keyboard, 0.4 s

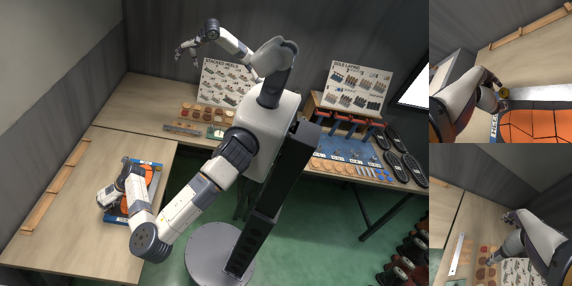R -38 634 1244, 0 100 0, -90 0 44, 96, tips 15 -12 123, 21 106 124, 4 106 125, -13 107 122, -28 104 102. L -281 1006 623, 0 100 0, 93 0 36, 23, tips 14 -20 124, 15 -73 126, 6 -43 73, -10 -40 64, -22 -40 57. Camera 1066, 11 68 73, 99 -16 0

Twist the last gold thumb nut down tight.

L> a2 f4 w1 x1 middle 0 -1 1 ring 0 0 2 little 1 1 2
